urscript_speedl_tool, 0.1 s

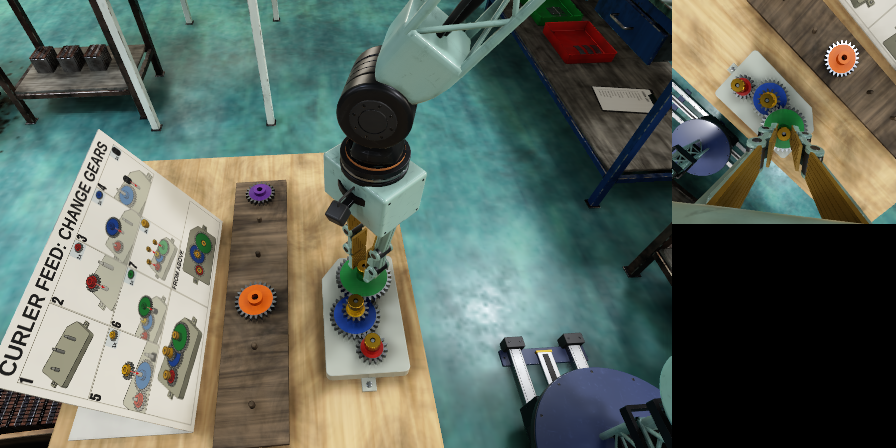R 47 621 405, 0 100 0, -66 0 75, 25. Base. Camera 719, 0 78 62, 100 1 0

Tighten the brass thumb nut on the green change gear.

speedl(in_tool([0.000, 0.000, 0.000, -0.02, 0.03, 1.58]), a=5)
rq_move(224)
set_base([0.000, 0.000, 0.00])
